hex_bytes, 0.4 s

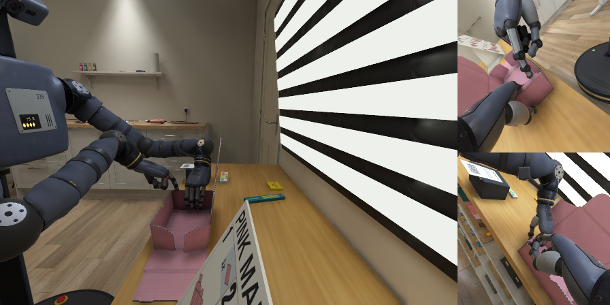R -229 296 668, 6 100 6, 89 -8 44, 0, tips 33 77 94, 28 110 121, 5 40 64, -10 37 59, -22 38 54. L -126 357 736, 0 100 0, 19 0 98, 3, tips 18 -58 117, 18 -78 121, 3 -74 126, -13 -71 122, -27 -90 109. Base. Camera 376, 0 22 98, 100 -2 0

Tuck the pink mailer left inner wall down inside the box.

800800800800800800FFF800800800800800800800800800800800800800800800800800800800800800FFF7C08B08CC7EC7717FD7FE70081D7FC752812800800800800800800
